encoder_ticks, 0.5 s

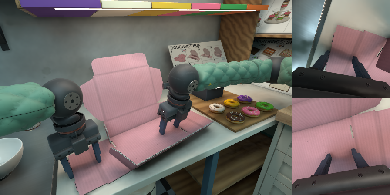R joints 78 39 -82 129 -113 95 -95, 613 -55 17, 27 1 -96, 4 -100 0, 60. L joints 99 59 -105 126 91 -80 72, 614 250 14, -1 -4 -100, 11 -99 4, 67. Torso joints 571. Base. Camera 245 259 354, 79 -47 -40, -53 -85 -4
2932,2494,1117,3515,763,3127,965,60,3178,2725,853,3479,3083,1141,2867,67,571,0,0,2048

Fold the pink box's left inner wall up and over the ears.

2922,2494,1107,3511,751,3121,966,60,3165,2700,867,3410,3224,1089,2803,66,569,0,0,2048
